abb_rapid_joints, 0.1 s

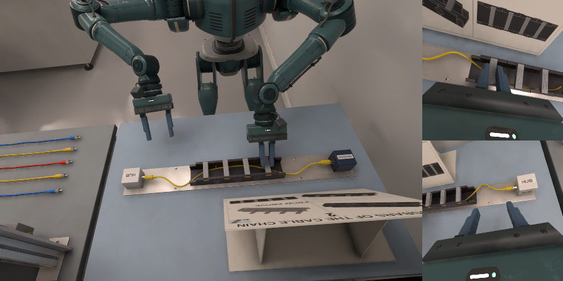R joints 119 60 -124 112 -117 49 61, 562 -275 124, 68 6 -73, 8 -100 -1, 60. L joints 102 12 -118 76 -114 53 79, 655 49 57, 65 0 -76, 0 -100 0, 15. Torso joints 342. Base. Camera 988 -93 673, -58 -3 -82, 5 100 -8
T_ROB_R: MoveAbsJ [119.1,59.5,-124.3,111.9,-117.2,48.6,60.6], vmax, fine, tool0;
T_ROB_R: g_MoveTo 59.8;
T_ROB_L: MoveAbsJ [101.6,11.8,-118.4,75.6,-114.4,52.9,79.2], vmax, fine, tool0;
T_ROB_L: g_MoveTo 14.7;
Set_torso [342.4];
Set_base [0.0,0.0,0.0];

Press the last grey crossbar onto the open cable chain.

T_ROB_R: MoveAbsJ [119.1,59.5,-124.4,111.9,-117.2,48.5,60.7], vmax, fine, tool0;
T_ROB_L: MoveAbsJ [101.7,11.8,-118.3,75.6,-114.4,52.9,79.1], vmax, fine, tool0;
T_ROB_L: g_MoveTo 33.7;
Set_base [0.1,0.0,0.0];
